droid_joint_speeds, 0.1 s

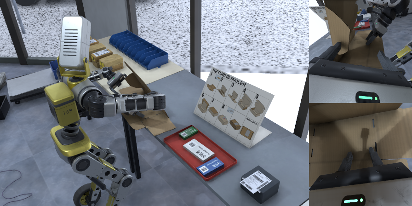R joints 81 20 -113 133 -150 98 -60, 353 -50 818, 66 0 -75, 0 -100 0, 50. L joints 1 49 -8 113 123 -63 -97, 367 144 903, 13 -98 -17, -91 -5 -40, 110. Torso joints 346. Base. Camera -350 -1436 1948, 42 71 -57, 83 -55 -7

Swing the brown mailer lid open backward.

[0.00, 0.00, 0.00, 0.01, 0.00, 0.01, 0.01, 0.55, 0.51, -0.02, -0.21, -0.27, 0.18, -0.19, 0.60, 0.00, 0.000, 0.000, 0.000, 0.00]
